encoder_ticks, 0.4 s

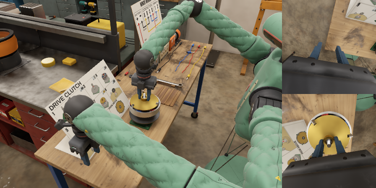R joints 121 -2 -104 92 -59 76 -9, 614 304 148, 0 0 -100, -100 -8 0, 35. L joints -1 104 12 97 105 -98 10, 611 724 198, 0 0 -100, 0 -100 0, 46. Torso joints 504. Base. Camera 254 1045 807, 36 -70 -61, -90 -44 -2
3425,2027,862,3092,1381,2908,1945,35,2033,3235,2181,3152,3246,937,2160,46,504,0,0,2048

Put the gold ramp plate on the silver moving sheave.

3423,2027,862,3092,1380,2908,1941,53,2032,3236,2182,3152,3246,937,2160,46,504,0,0,2048
